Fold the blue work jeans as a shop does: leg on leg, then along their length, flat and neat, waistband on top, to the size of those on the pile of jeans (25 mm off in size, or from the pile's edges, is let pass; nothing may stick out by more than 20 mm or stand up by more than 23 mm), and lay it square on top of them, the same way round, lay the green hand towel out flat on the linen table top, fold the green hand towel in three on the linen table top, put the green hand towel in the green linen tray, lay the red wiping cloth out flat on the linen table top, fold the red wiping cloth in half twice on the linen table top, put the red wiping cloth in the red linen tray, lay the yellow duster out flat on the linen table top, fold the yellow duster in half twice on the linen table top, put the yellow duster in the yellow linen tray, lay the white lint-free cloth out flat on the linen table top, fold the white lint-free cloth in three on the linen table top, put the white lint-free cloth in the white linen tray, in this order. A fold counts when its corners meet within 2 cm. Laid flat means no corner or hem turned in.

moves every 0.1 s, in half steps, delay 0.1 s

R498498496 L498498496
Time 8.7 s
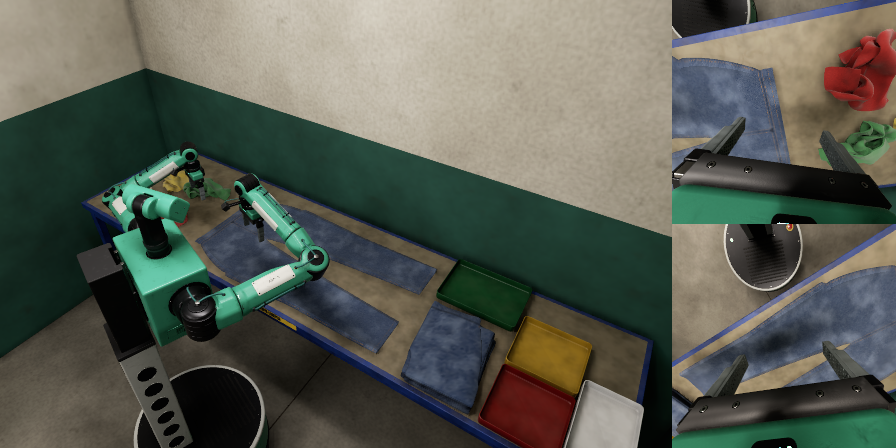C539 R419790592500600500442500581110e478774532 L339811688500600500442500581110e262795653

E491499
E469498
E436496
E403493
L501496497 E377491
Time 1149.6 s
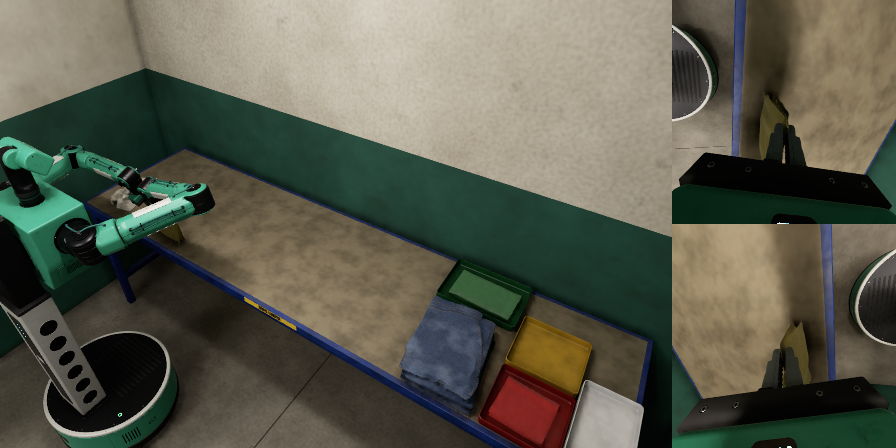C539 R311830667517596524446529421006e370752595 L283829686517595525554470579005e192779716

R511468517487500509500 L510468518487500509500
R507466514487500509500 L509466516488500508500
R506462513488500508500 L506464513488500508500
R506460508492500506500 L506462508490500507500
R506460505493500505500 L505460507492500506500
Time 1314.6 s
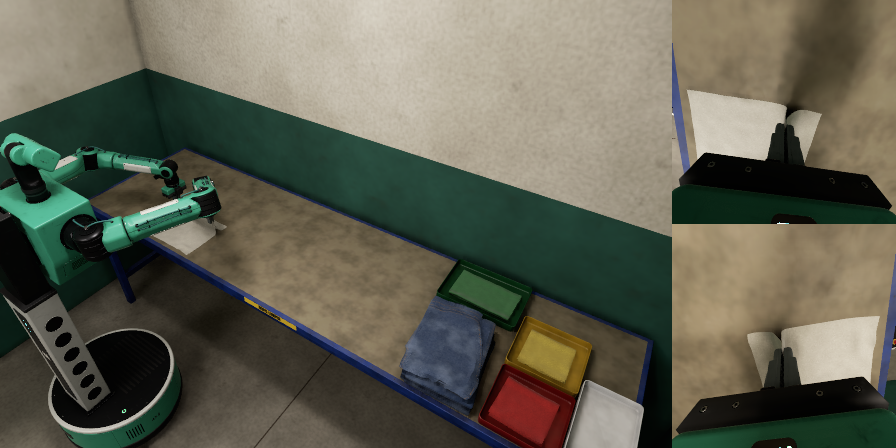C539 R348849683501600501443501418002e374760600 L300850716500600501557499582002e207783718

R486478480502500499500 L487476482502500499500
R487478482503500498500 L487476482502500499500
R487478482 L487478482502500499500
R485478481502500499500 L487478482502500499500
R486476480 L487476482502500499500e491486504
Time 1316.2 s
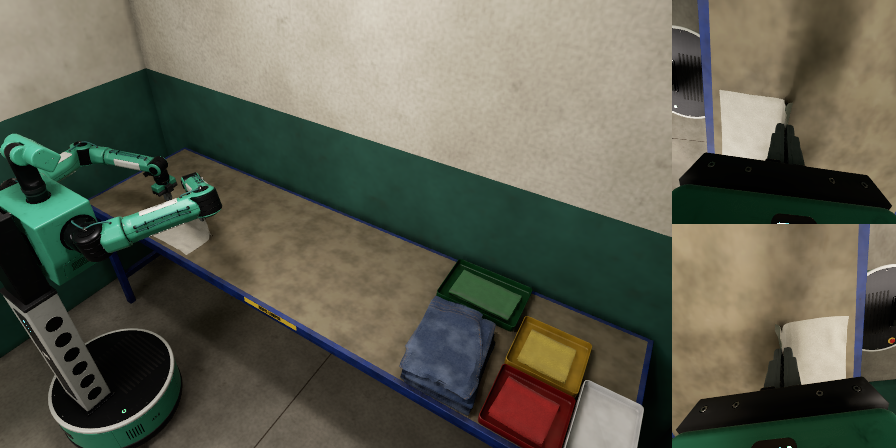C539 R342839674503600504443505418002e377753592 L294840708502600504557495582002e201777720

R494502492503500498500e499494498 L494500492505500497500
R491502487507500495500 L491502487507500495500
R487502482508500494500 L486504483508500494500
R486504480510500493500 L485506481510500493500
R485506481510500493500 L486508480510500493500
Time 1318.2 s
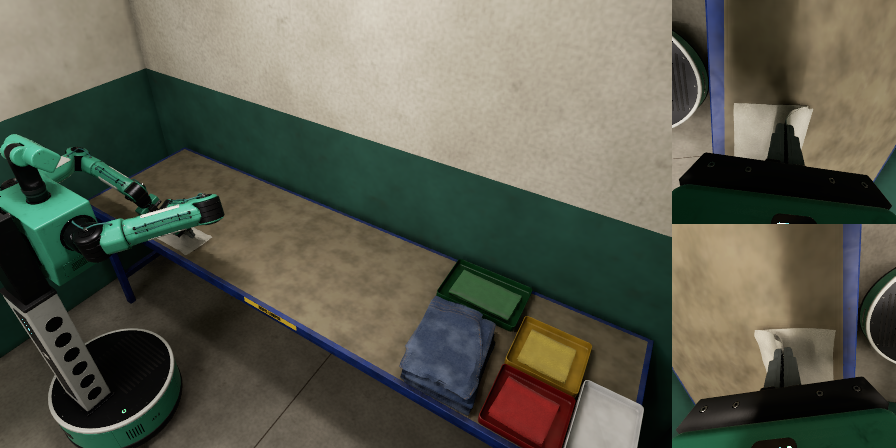C539 R331852659521593531447537424002e380757586 L283852692520593530553463577002e193785720

R490516485507500495500 L490516485507500495500
R489518484504500495500 L490518485507500495500
R490514485505500497500 L490516485507500495500
R490516485507500495500 L490518485507500495500
R490518485507500495500 L490518485505500497500
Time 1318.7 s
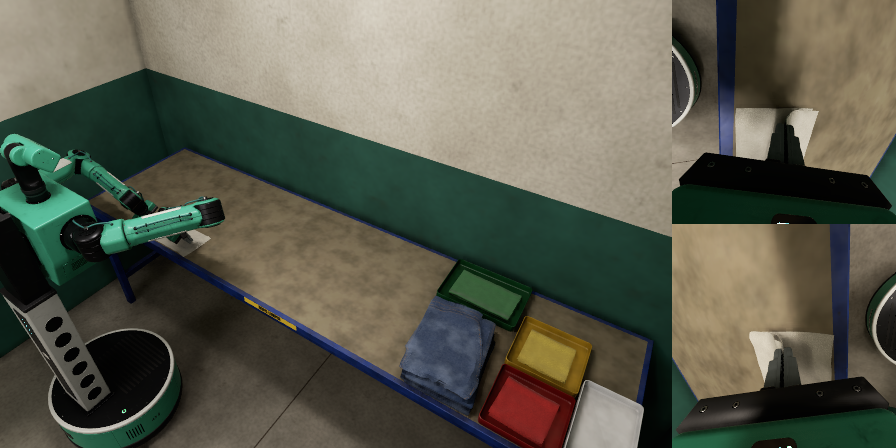C539 R329856655525590535449543426002e380761587 L281857688524590536551457574002e193788720

R489516488505500497500 L491514487505500497500
R493510490503500498500 L493510490
R495504493 L495506493502500499500
L498502497502500499500
R499500498
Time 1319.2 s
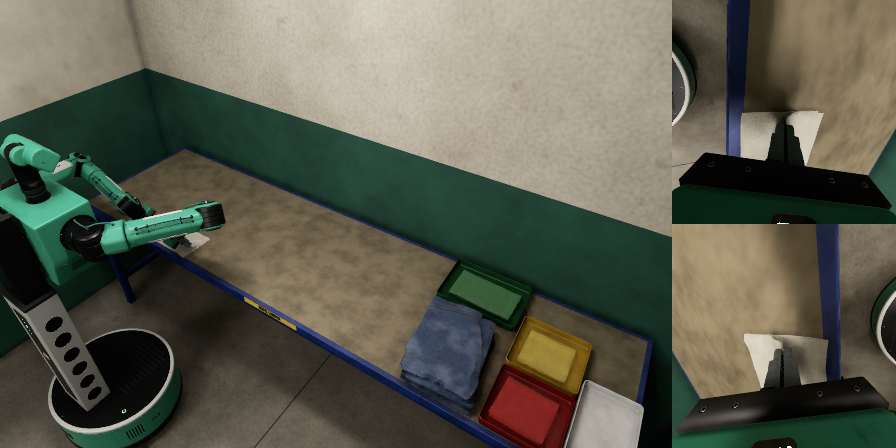C539 R327860653527588538450547427002e380766587 L279860686526588539550453573002e193792719

hold
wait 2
R501492504 L499492503498500501500
R503484508498500501500 L503484508497500502500
R508478512495500503500 L508478512495500503500
R510476515493500505500 L509476513495502503500
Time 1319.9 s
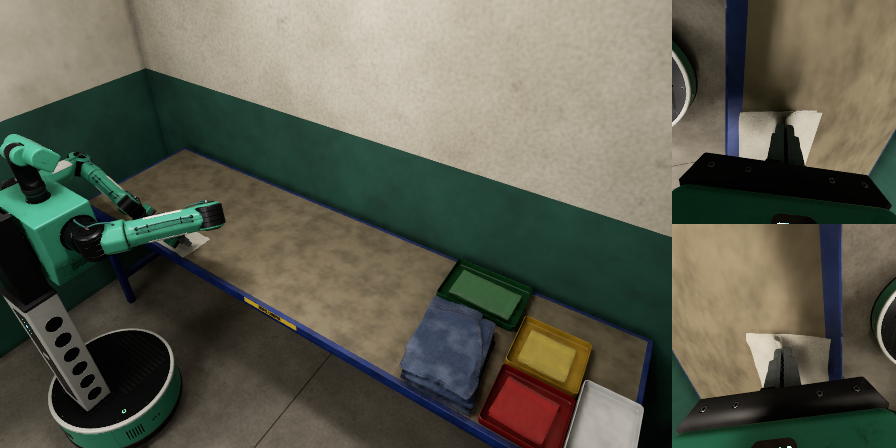C539 R327859653527589538450547427002e380765587 L280859686526589538550454573002e192791719

R509474516493500505500 L510474515493500505500
R509474516495500503500 L510474515493500505500
R510474515495500503500 L510472515493500505500
R510474515493500505500 L509474513493500505500
R509474516492500506500 L510476515493500505500
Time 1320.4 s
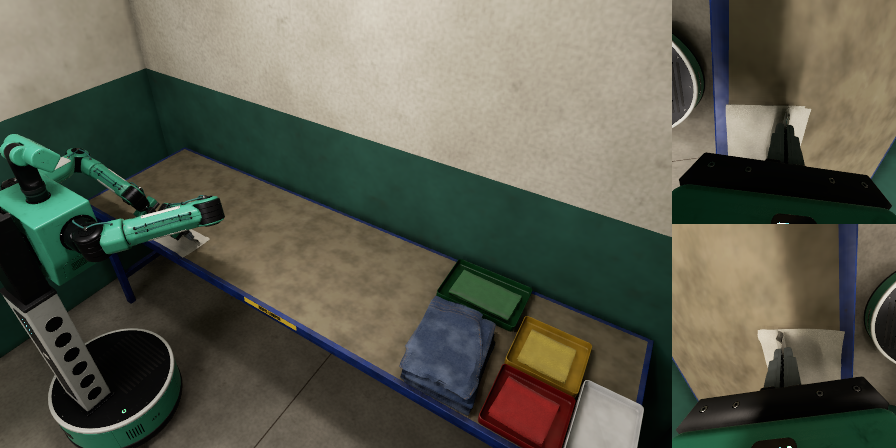C539 R331852658523592533448540424002e380759586 L283853691522592532552461576002e193786720

R509476516492500506500e495474503 L510476515492500506500e503478505
R509476516492500506500 L511476516492500506500e505476504
R510476515492500506500 L511476516492500506500
R510476515492500506500 L511476516490500507500
R510476515490500507500 L509478513490500507500
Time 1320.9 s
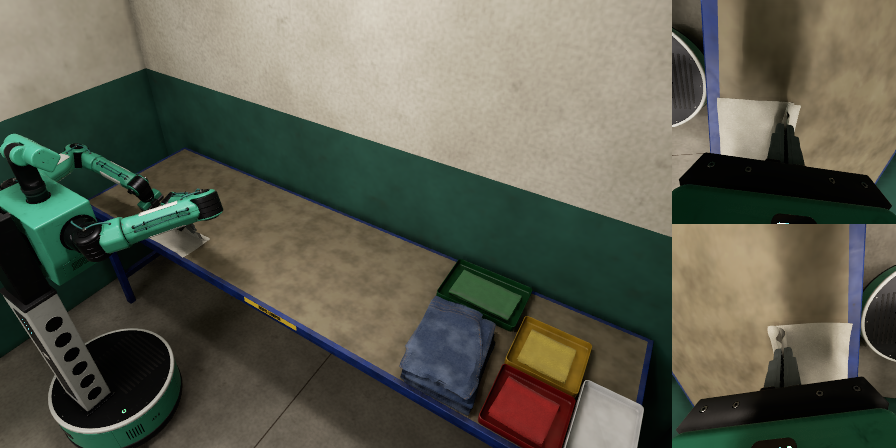C539 R333846663518595525446531422002e379752587 L286846695517595525554469578002e194780721

R510476518490500507500 L510476515491500504500
R509478516492500506500 L511476516492500506500
R510478515492500506500 L510478518492500506500
R511476516490500507500 L511478516490500507500
R511478516490500507500 L511480516490500507500
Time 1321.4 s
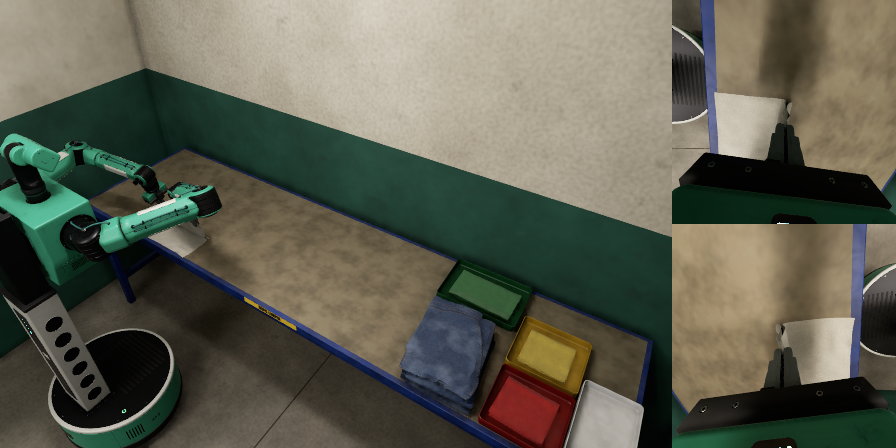C539 R337840667512598517444521419002e378749587 L289841700512598517556480581002e196777721

R513480518490500507500 L511480516490500507500
R513480518490500507500 L513480518490500507500
R513482518490500507500 L513480518488500508500
R514482520488500508500 L513482518488500508500
R514482520488500508500 L513482518490500507500
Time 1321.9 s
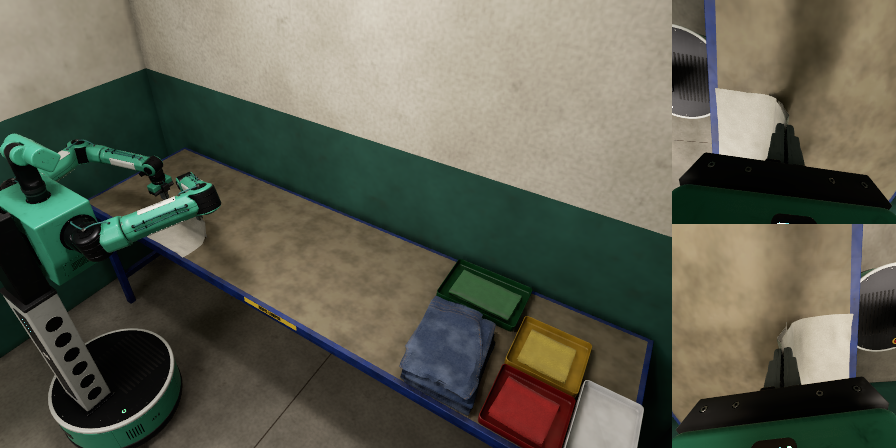C539 R340835672505600507444509418002e377748590 L293836705505600507557492582002e200775721

R510486515492500506500 L509486516492500506500
R506488508495500503500 L505488511495500503500
R501492504
L500496500500500500500
hold
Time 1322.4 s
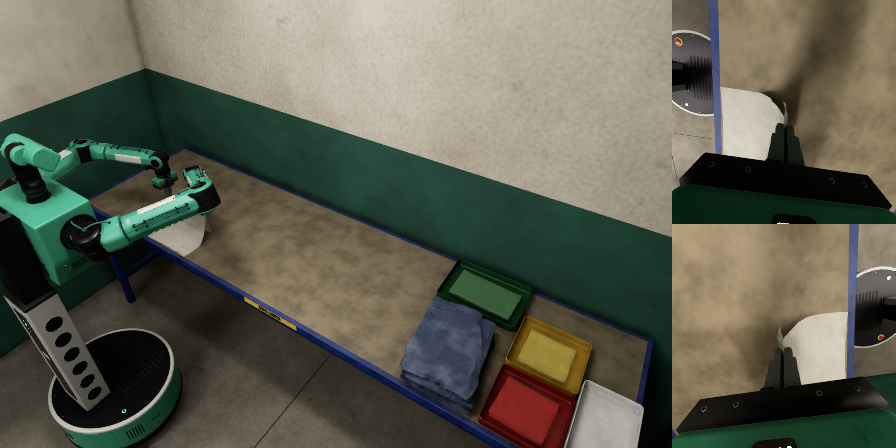C539 R343832676500600501443501418002e376749593 L295833709500600500557500582002e203774720

hold
hold
hold
hold
hold
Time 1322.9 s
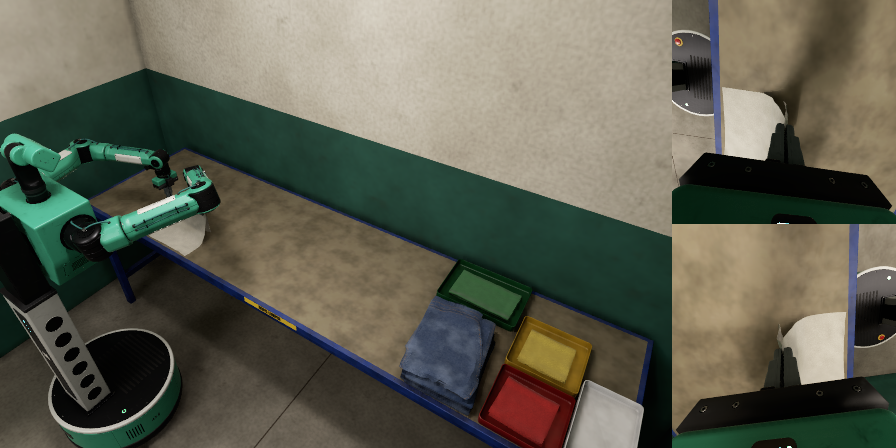C539 R343832676500600501443501418002e376749593 L295833709500600500557500582002e203774720

hold
hold
R495502493 L495500493
R494504487502500499500 L493504490502500499500
R491508484503500498500 L491506487505500497500
R489508484505500497500e501496494 L489508484505500497500
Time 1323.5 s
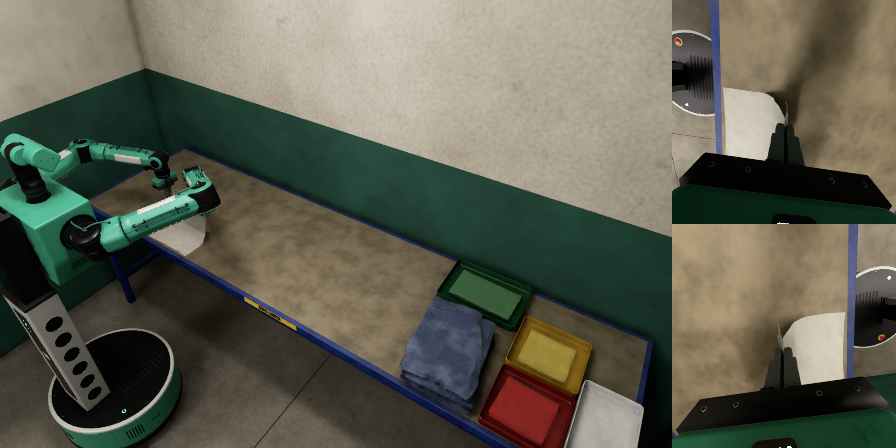C539 R342833676500600501443501418002e376749592 L295833708500600500557500582002e202774720

R487510482505500497500 L486508483505500497500e491500501
R487508482505500497500 L487508485505500497500
R487508482505500497500 L489506484507500495500
R487508482507500495500 L487508482507500495500
R487506482508500494500 L486504480507500495500
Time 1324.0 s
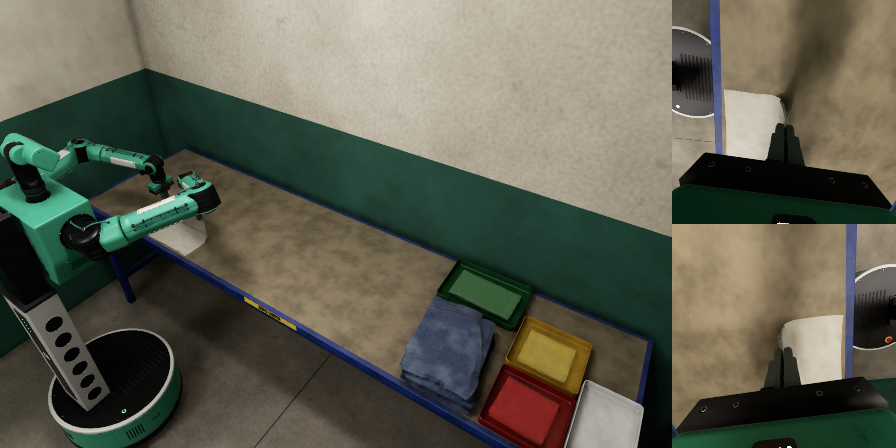C539 R339836671504600506443507418002e377748590 L292836704504600506557493582002e199774721

R486504480508500494500 L486504480508500494500
R486504480507500493500 L487506482508500494500
R487504482508500494500 L487506482508500494500
R486506483507500495500 L486506483508500494500
R487508482507500495500 L486506483507500495500
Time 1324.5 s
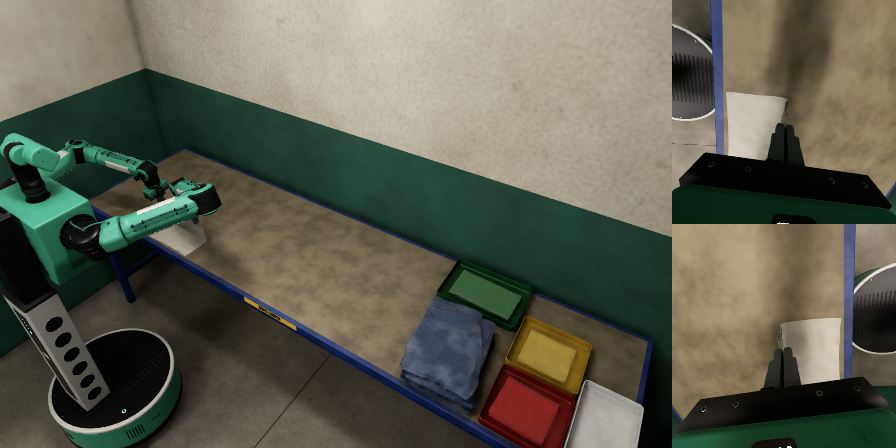C539 R336838666509599513444516419002e378747587 L289838699509599513556484581002e196775721

R487510482507500495500 L487508482507500495500
R487510482507500495500 L489508481507500495500
R487510482507500495500 L487510482507500495500
R489510484507500495500 L487510485507500495500
R489510484507500495500 L487510485507500495500
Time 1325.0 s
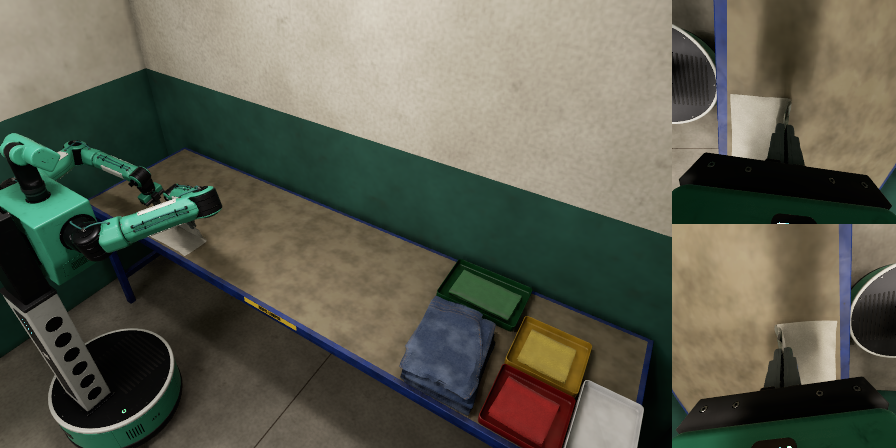C539 R333841662514597519445524420002e379749585 L286840695513597520555476580002e194777721

R489510484507500495500e498502501 L489510484507500495500e498502501
R487510482507500495500 L489512484505500497500
R486508483505500497500 L490510485505500497500
R491508487505500497500 L490508485505500497500
R493506490 L492506488505500497500
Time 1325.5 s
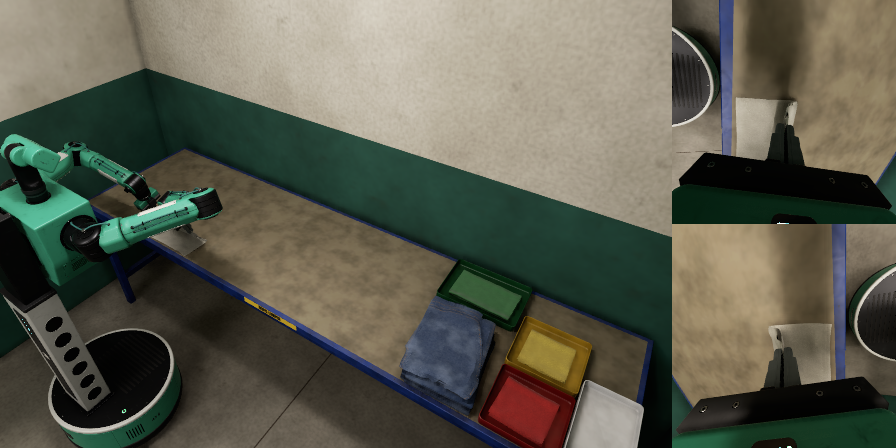C539 R331843658517595524446530421002e379750585 L283843691517596524554471579002e193778721

R495502493502500499500
hold
hold
hold
hold
R496504498502500499500 L495502496502500499500
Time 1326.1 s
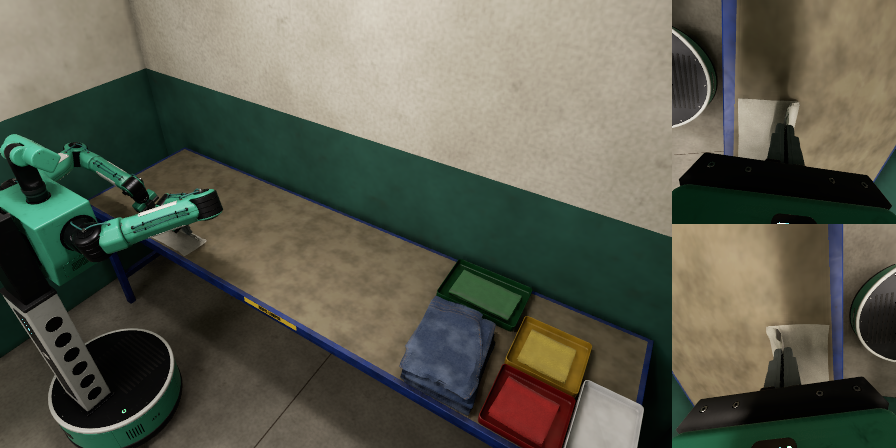C539 R330845656518595526446532422002e380751585 L282844690518595527554468578002e193779721

R494508495503500498500 L493508493503500498500
R493514490505500497500 L493514490505500497500
R495516489507500495500 L491516487505500497500
R495516489507500495500 L490518485505500497500
R492516488507500495500 L491518487505500497500
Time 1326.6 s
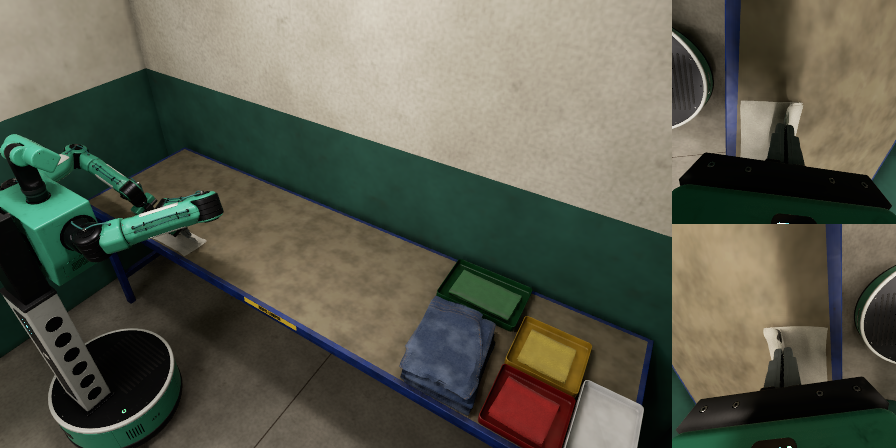C539 R329848655521593530447537423002e380753585 L281848688521593530553464577002e193781721

R490518490507500495500 L491518487507500495500
R490518490505500497500 L489518488507500495500
R492518488505500497500 L489518488507500495500
R492518488507500495500e497516509 L492516488505500497500
R492518488507500495500 L491518487505500497500
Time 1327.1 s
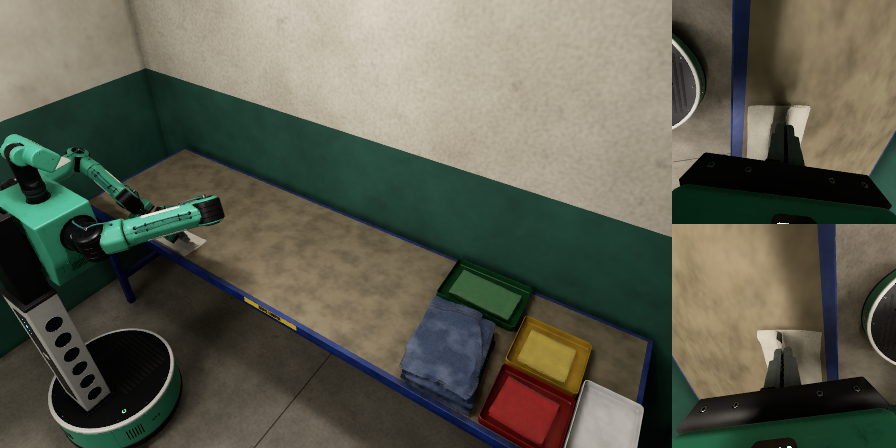C539 R327853652524591535449542425002e380759586 L279853685524591535552457574002e193786720

R490518490505500497500 L491518487505500497500
R492518488505500497500 L492518488507500495500
R492516488507500495500 L493518490507500495500
R491518487507500495500 L492518488505500497500
R492518488505500497500e502538499 L491518487505500497500e502510496
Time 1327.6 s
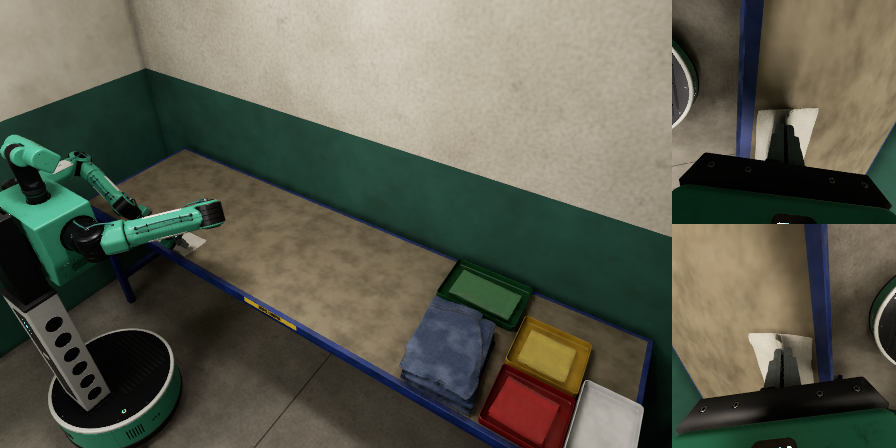C539 R325859649527588540450548428002e380764588 L277858682527588539550452572002e193790719

R493520490505500497500e502544492 L492518488505500497500e502510496
R494518492505500497500e502542492 L493520490505500497500e502516496
R494516492505500497500 L494518492505500497500e501516497
R495510493 L497510495
L498504497502500499500
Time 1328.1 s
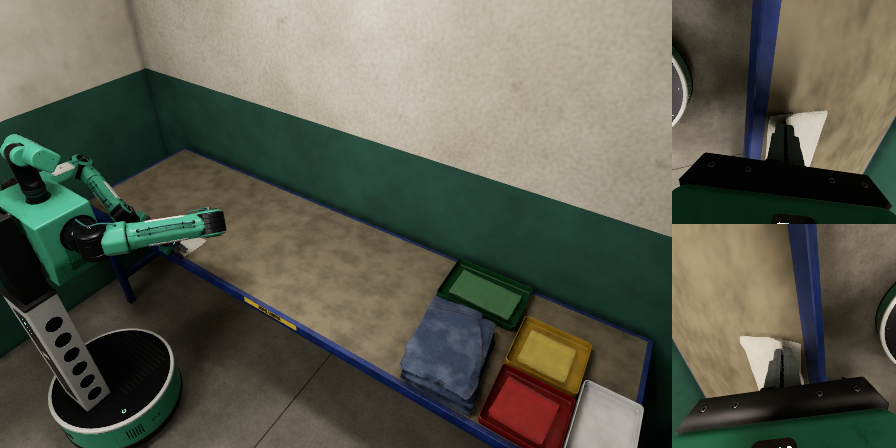C539 R324863647530585543451552430002e380774586 L275863680529585543549448570002e194794718

hold
hold
hold
R498498497502500499506 L497498499500500500506
R496498498502500499511 L496496498500500500511
R495496496499500498500
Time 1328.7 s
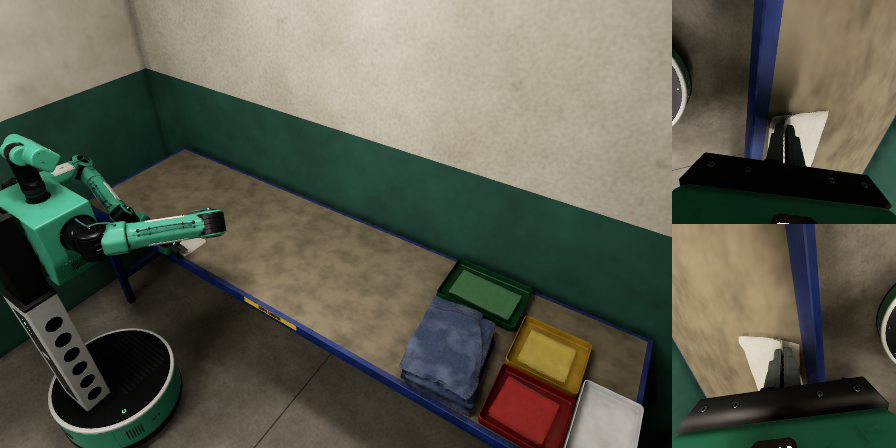C539 R323864647530585544452553430002e380774586 L275864679530585543548447570006e194795718

R495496496499500498507 L498496497500500500507
R495496496
R495496493 L498496497
R493498490497500502500 L494496492498500501500
R490500485495500503500 L491498487497500502500
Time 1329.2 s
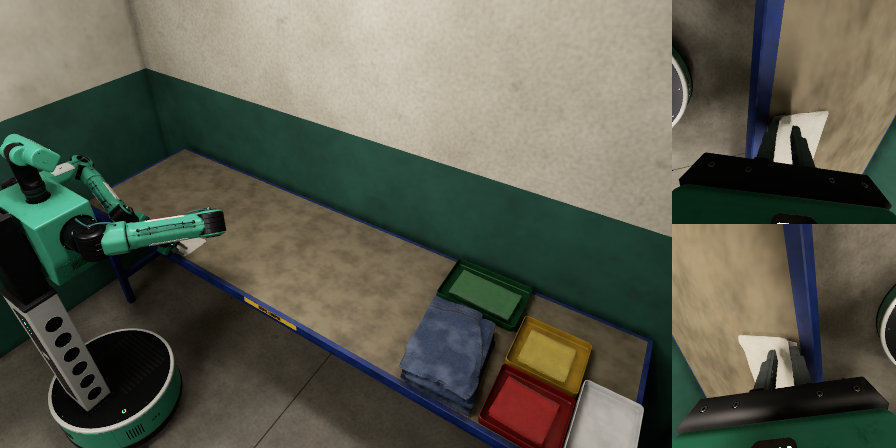C539 R322863646531585544452553430020e380774587 L275863679530585543548448570020e194795718

R487498485495500503500 L489498484495500503500
R489498484495500503500 L487498485493500505500
R490498485493500505500 L487500485493500505500
R490500485493500505505 L489500484495500503505
R487498485495500503500 L489498484495500503500
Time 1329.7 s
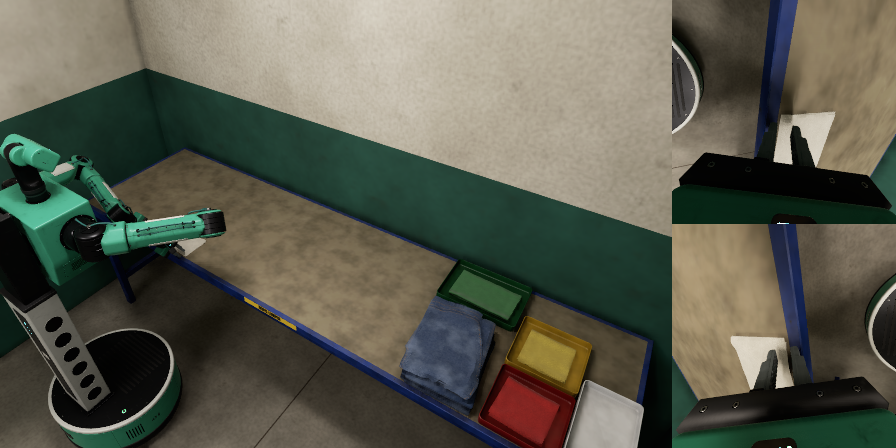C539 R320863642528588539450548428020e380774586 L272863675527588539550453572020e193795718

R489496484493500505500 L488496486493500505500
R496484488492500506497 L488484494490500507497
R505472494488500508500 L491472501488500508500
R509466496487500509500 L492466506487500509500
R508466494487500509500 L491466508487500509500
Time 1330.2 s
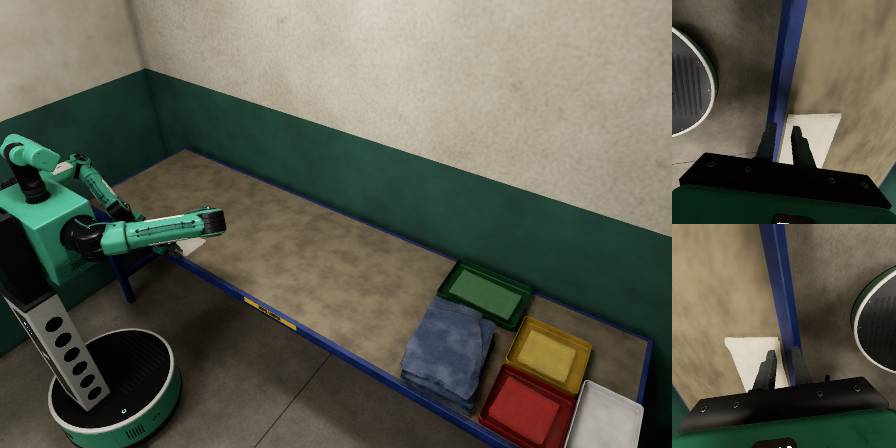C539 R319860639523592532448540424022e381771584 L269860673522592532552461576022e192793719

R508466494487500509500 L491466508487500509500
R509464496487500509500e505456482 L493464507487500509500e487466509
R511464495487500509504 L490464507487500509504e486466507
R508468494487500509500 L492468506488500508500
R505480497492500506497 L495480503492500506497
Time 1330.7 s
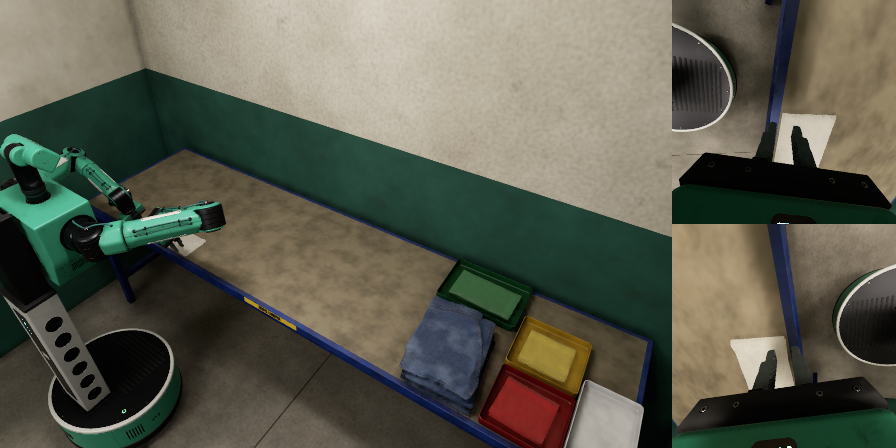C539 R322851638515597521445525420026e383760579 L267851675514597520555475580026e187785721

R502492499
R499498498
hold
hold
hold
hold
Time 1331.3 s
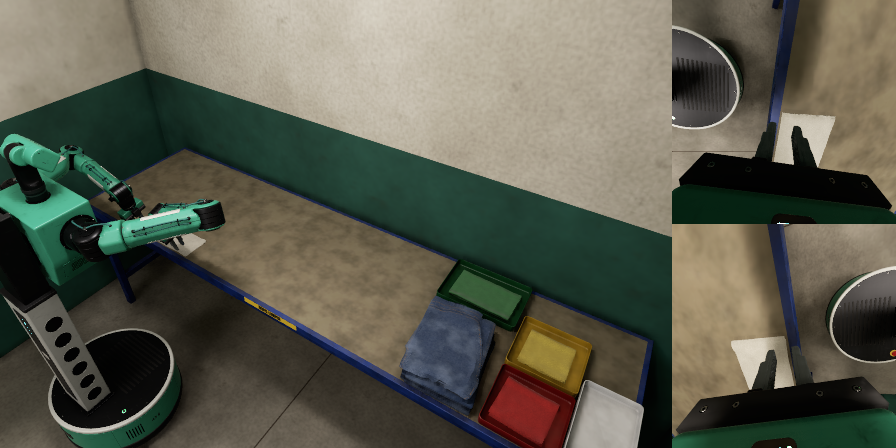C539 R322849638512598517445521419023e383757577 L267849676512598517556480580023e186783721

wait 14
R500504507497500502500 L505504504498500501500
R504512517495500503497 L511512509495500503497
R505520525492500506507 L519518514492500506507
R506522530490500507505 L524522517490500507497
R507522531490500507500 L528524519490500507500
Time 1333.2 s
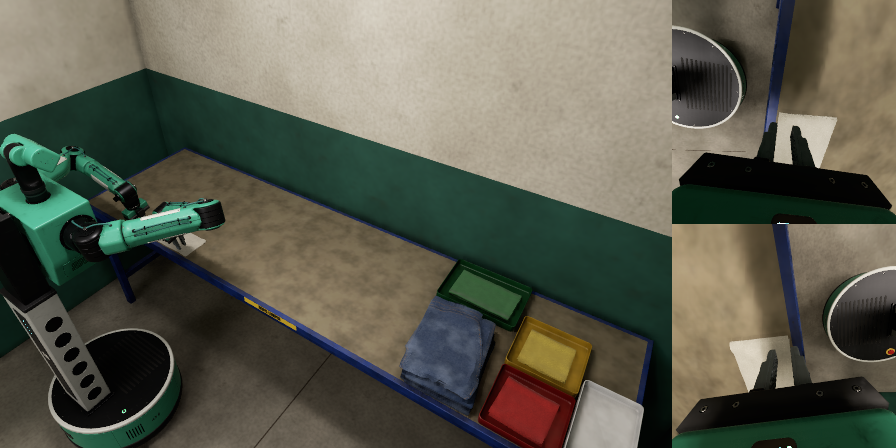C539 R323852642509599512444515418020e382758580 L270852678508599512556485581020e188784721

R509524530490500507507 L527524518490500507500
R506524530490500507500 L526524516490500507500
R505526525490500507500 L524526513490500507497
R504532519492500506500 L517532510491500504507
R504536512495500503500 L510536508494500502500
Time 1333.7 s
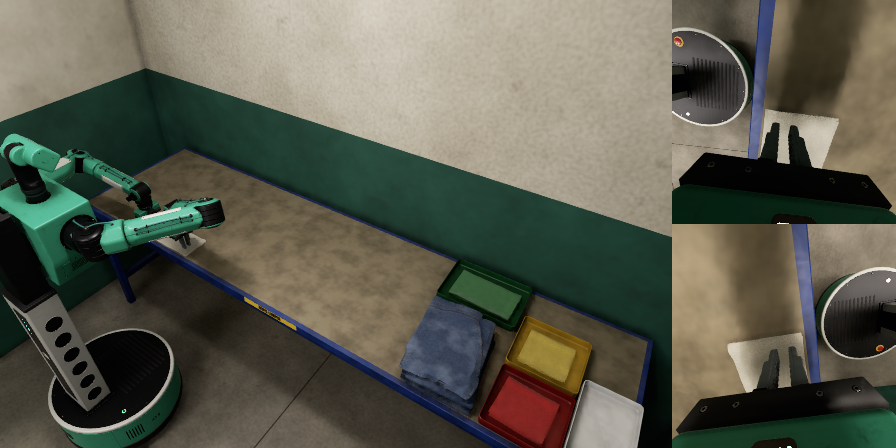C539 R326860650502600502444503418015e380762587 L277859683501600503557497582014e193787720

R502532506497500502500e494516516 L503532505497500502500
R501522502 L501524502
R500510500
L499502498500500500500
hold
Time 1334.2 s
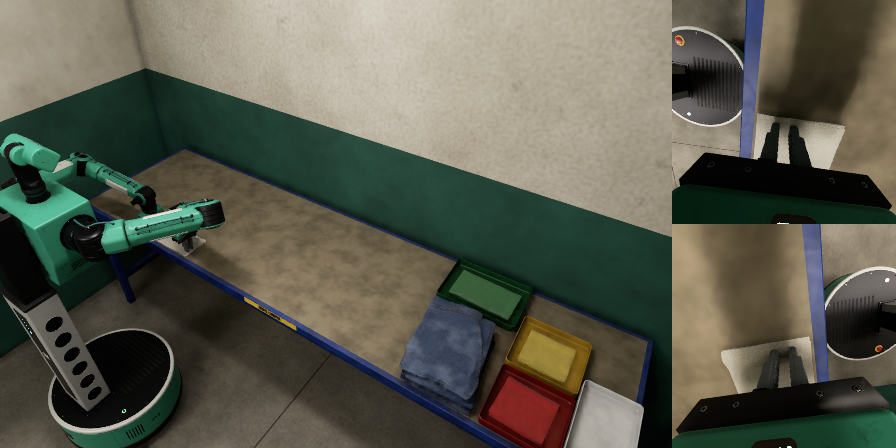C539 R326866652501600500443500418015e379766590 L278866684500600500557500582014e195791719

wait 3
R499500498
L499500498
R499500498 L499502498
R499500498
R499502498 L496500498
R498502497 L495500496
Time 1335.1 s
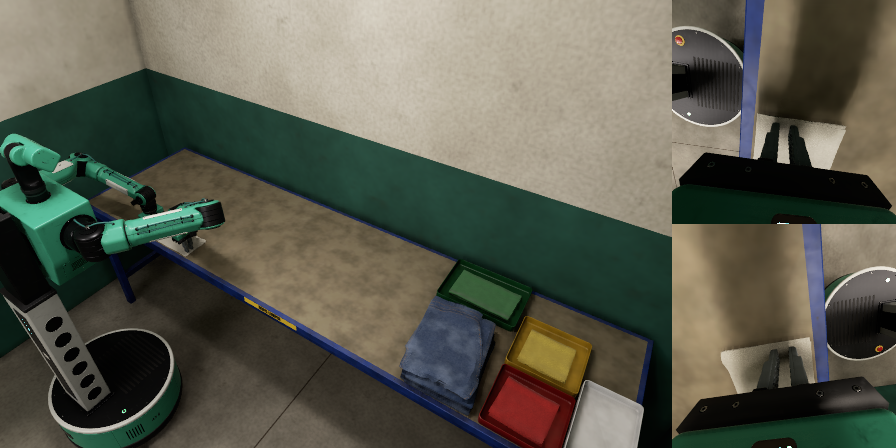C539 R326867652501600500443501418015e379766590 L278866684500600500557500582014e195791719

R495500493500500500497 L495502493
R493500490500500500493 L494502492
R492502488 L492502488
R491500487500500500509 L489502488
R489500484 L490500485
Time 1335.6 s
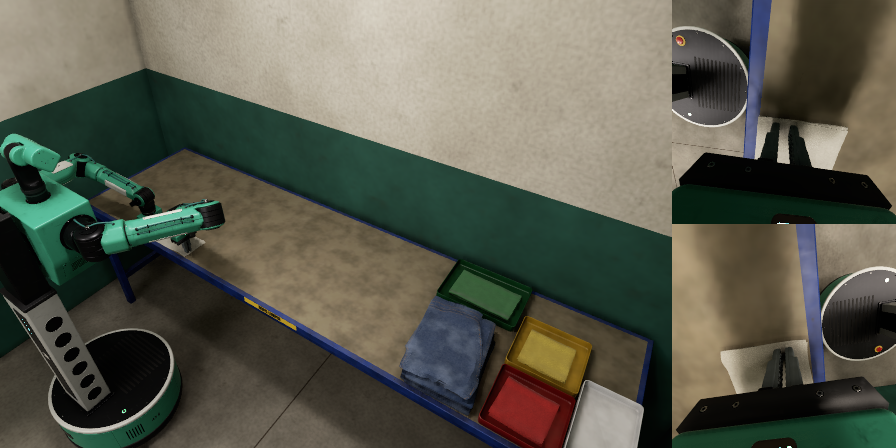C539 R325867650501600500443501418007e379767590 L277867682500600500557500582014e194792719

R489500484 L489500484
R489500484 L489502484
R489500484 L489500484
R489500484 L489500484
R488500486 L488500486
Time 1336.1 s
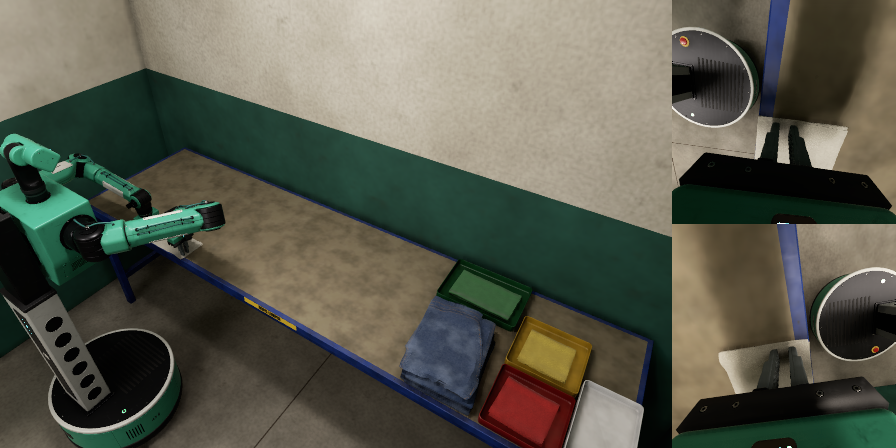C539 R322867646501600500444501417014e380767588 L274867678500600500557500582014e193793719

R488500486 L489500488
R491500487 L491500487
R493500490 L492500488
R494500492 L494500492
L497500495
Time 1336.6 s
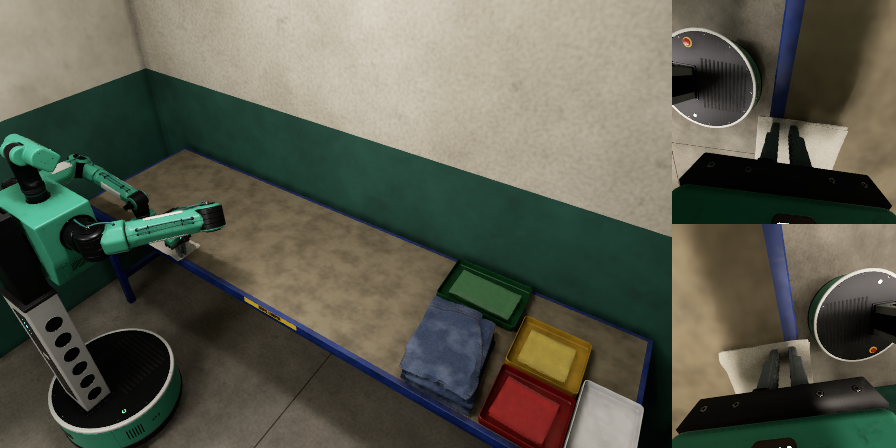C539 R320867643501600500444501417014e380768588 L272867676500600500557500582014e192793718

hold
hold
R497498499
R497488499 L499490498
R494476499502500499505 L499476498502500499505
R493464497506502498500 L498464497505498497500
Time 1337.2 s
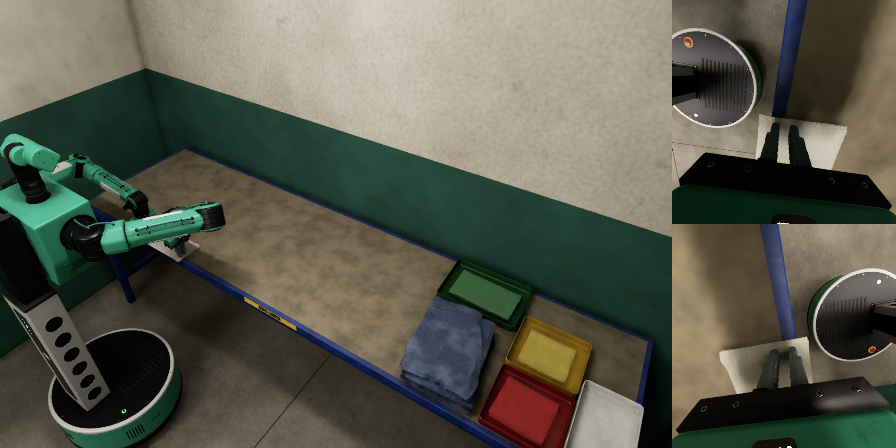C539 R320865643501600500443501417015e380767587 L272866675500600500557500582015e192793718

R492460496508502497503 L495460493508498494500
R490468490515500490500 L495470489516500489500
R489480488524498481504 L491480487525500483505
R487486485528500481500 L489486484528500481500
R485488481528500481504 L486488480528500481504
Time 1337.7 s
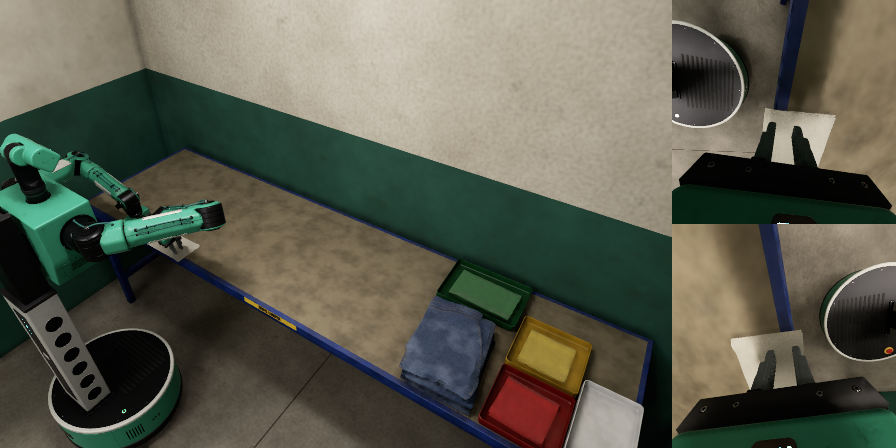C539 R318858641511598515444518419025e381764585 L271858673510598515556482581024e192790719

R486490480530500479500e497516509 L487490477530500479500
R486492480530500479505 L485492479530500479505
R485498481530500479500 L485498481530500479500e523518494
R485506481528500481505 L487504482528500481506e526522489
R486512480528500481500e489572515 L487512482529500482500e529534485
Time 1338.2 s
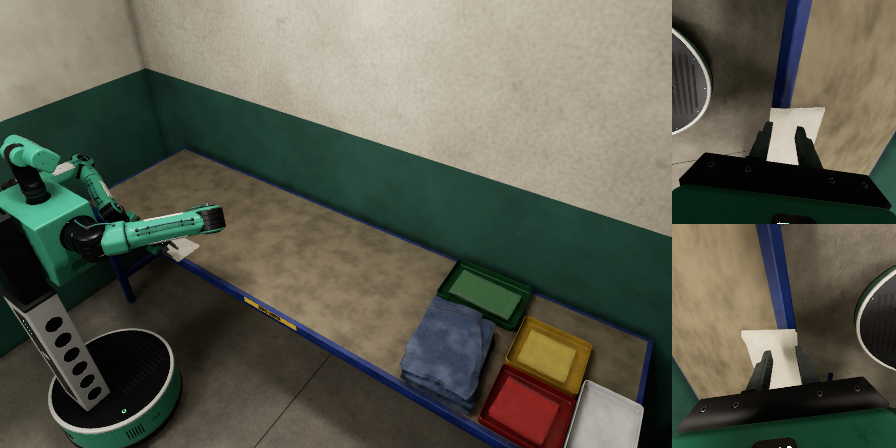C539 R314856636528587540450549428039e380770587 L267857668528587540549451572039e195794718

R486518480530500479506e488594504 L486518480529500482505e531542481
R487522482530500479500e484604494 L486522480530500479500e531546478
R490520485530500479504e480596489 L490520485530500479504e530542477
R495524496526500482500e481586484 L497526495526500482500e527536479
R502528506523500484500e484570477 L503530505523500484500e517528483
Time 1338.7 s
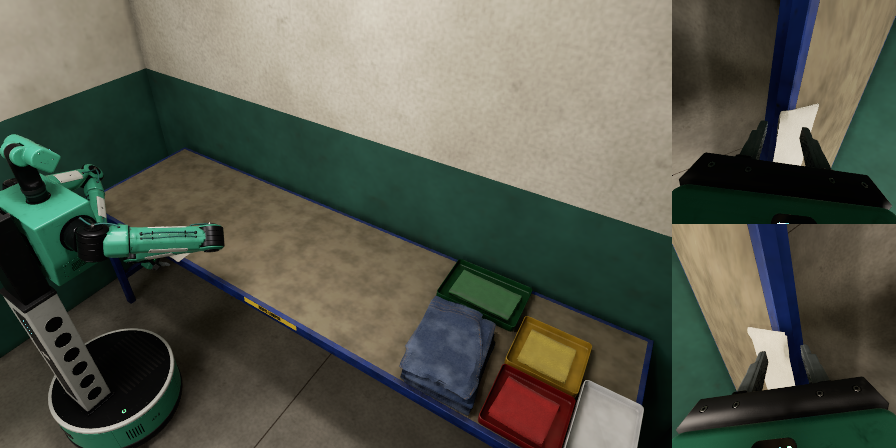C539 R312861632541570559460572443049e376793588 L265861664541569560539428557048e203805713

R507526510518500487500e490550478 L507526510516500489500e502524489
R507518507512500492500e495528482 L507518510510500493500e493518493
R503510505e498514490 L502510506505500497500e491512497
R499502503502500499504 L498502501502500499505
hold
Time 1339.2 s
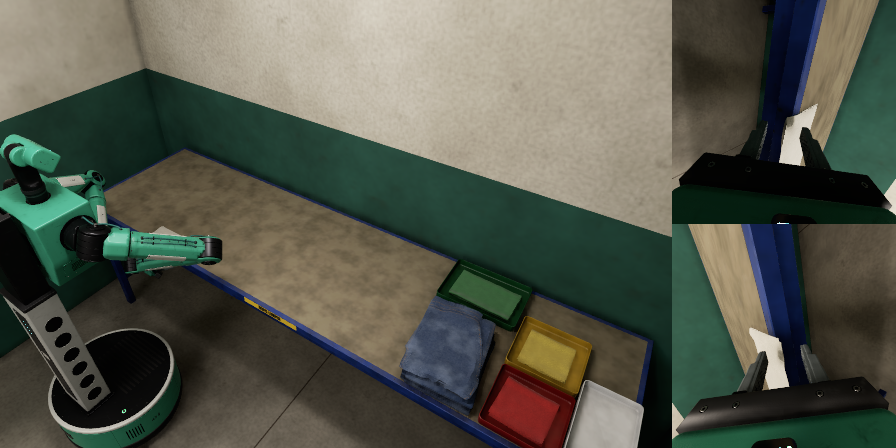C539 R313867634547557568467582454049e373805583 L266867666547556568532417546048e205811710

hold
R499498498500500500497 L500498500500500500497
hold
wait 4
R498500501
hold
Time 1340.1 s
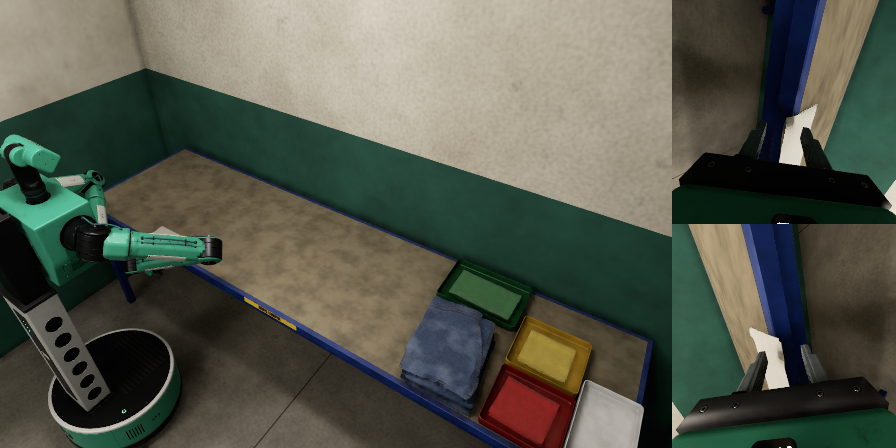C539 R313867634547556568467583454050e373806583 L266867666547556568532417547050e205811710

hold
hold
R502498503e503500491 L502498503
R507498510e506500484 L507498510500500500503
R509498513e506502481 L509498513
R509498513e506502481 L509498513
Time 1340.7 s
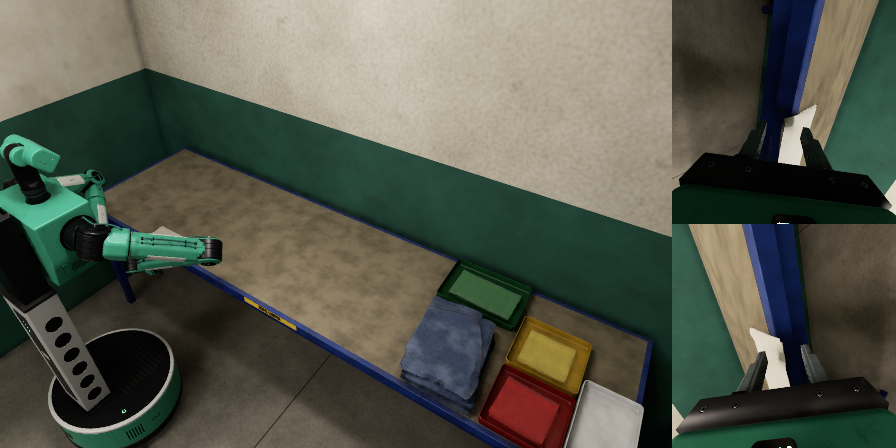C539 R314867635547556568467583454050e374806582 L267867667547556568532417547050e204810710

R509498513e505502482 L507498514500500500496
R509496513500500500503e503500483 L507498514500500500495
R509498513e505498489 L509498513
R508498512500500500487e504494495 L509498513502500499492
L503498508
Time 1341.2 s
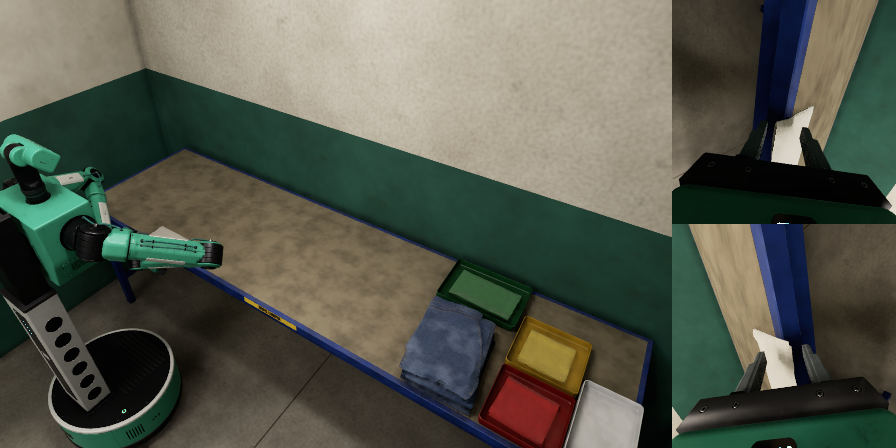C539 R317867639547557568467582454053e375806578 L270867671547557568532418547048e204808712

R497496499502498499487 L497498499500500500492
L495498493
R497498495500500500492 L497496495500500500492
R497498495 L497498495
R497496495500500500492 L497498495500500500492
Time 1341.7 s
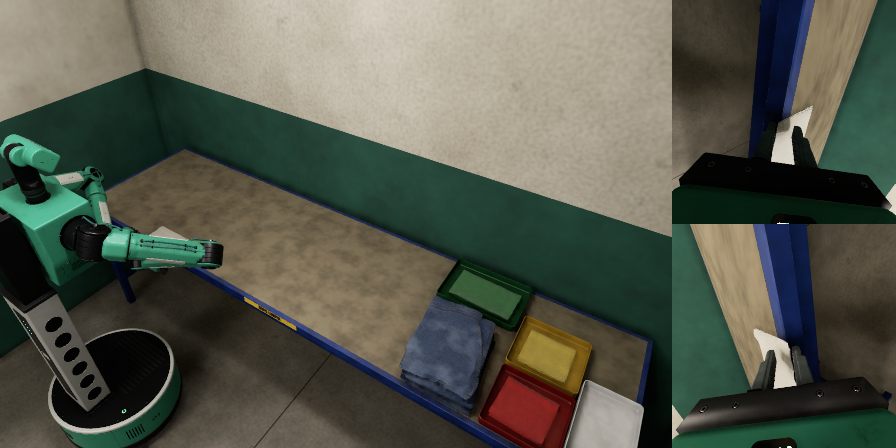C539 R317867640547556568468583454024e375806577 L270867672547556568532417546024e203807712

L497498495
R496498498
R496498498 L496498498
hold
hold
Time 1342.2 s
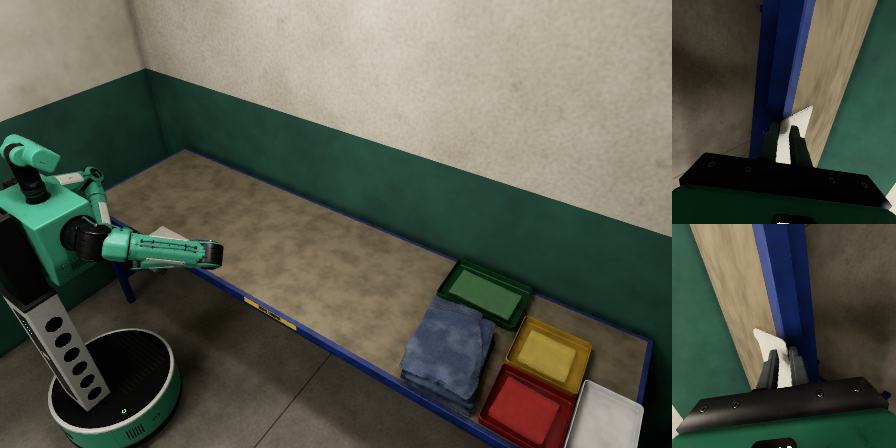C539 R316866639547556568468583454016e375806577 L270867671547556568532417546016e204808712

R499498498500500500496 L499498498500500500496
hold
R499498498500500500497 L499498498500500500497
hold
R497500499
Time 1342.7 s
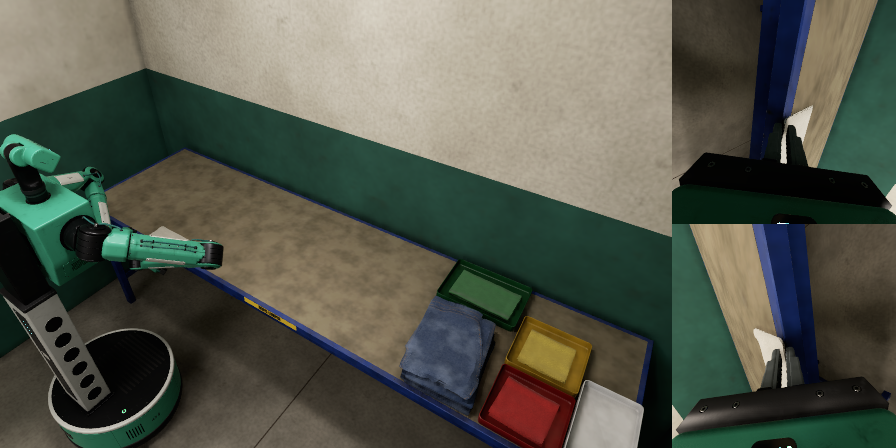C539 R316866639547557568467582454008e375806577 L270867671546557568532418547008e204808712

hold
hold
R499498498499500498492 L499498498500500500492
hold
L499500498
